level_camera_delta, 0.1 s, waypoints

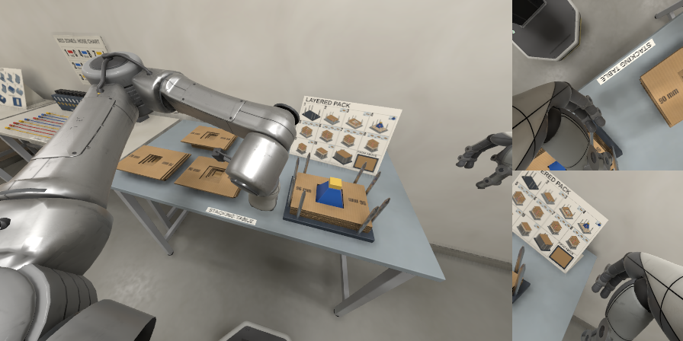R 548 291 319, 1 100 8, 33 -8 94, 56, tips 13 15 134, 26 87 135, 7 87 135, -11 43 71. L 29 347 346, 28 38 88, 10 -93 36, 38, tips 14 -23 134, 26 -77 135, 7 -78 135, -11 -43 71. Base. Head 14 41. Camera 554, 0 66 75, 100 0 0

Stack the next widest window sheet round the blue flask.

R500500501500500500501t500500500i500499500m500499500r500500500 L424523515496500502501t500501500i500500500m500499500r500500500 B500500500 E499500
